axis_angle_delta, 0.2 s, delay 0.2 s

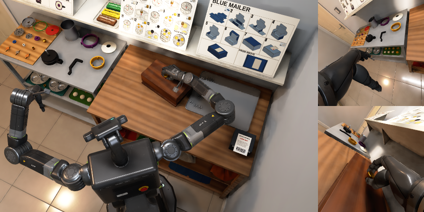R 572 -367 129, 42 22 -88, 75 46 47, 16, tips 15 31 124, 23 61 125, 6 63 125, -10 42 56, -22 42 51. L 480 327 329, -1 0 -100, -100 0 1, 96, tips 15 12 123, 21 -106 124, 4 -106 125, -13 -107 122, -28 -104 102. Base. Camera -359 -88 1471, 48 -11 -87, -28 -96 -3

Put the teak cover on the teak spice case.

right position: 0.0 0.2 -0.3; rotation: 0.65 0.76 -0.02 0.4; gripper: 0.1; thumb: 0.1 2.4 -0.9; index: -0.2 -1.1 -0.4; middle: 0.0 -1.2 -0.6; ring: 0.0 0.0 0.0; little: 0.1 -0.1 0.0
left position: 0.0 0.0 0.0
base: 0.0 0.0 0.0
